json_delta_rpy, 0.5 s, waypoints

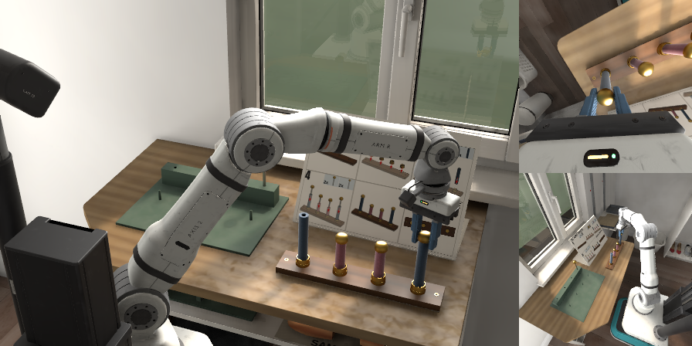R 392 -507 158, 0 0 -100, 34 94 0, 29. Base. Camera -860 -609 1038, 81 31 -51, 35 -94 -1

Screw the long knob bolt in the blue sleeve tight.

{"arm": {"position": {"x": 0.1, "y": 0.0, "z": -1.4}, "rotation": {"roll": -0.1, "pitch": 0.0, "yaw": -3.2}, "grip": 0.18}}
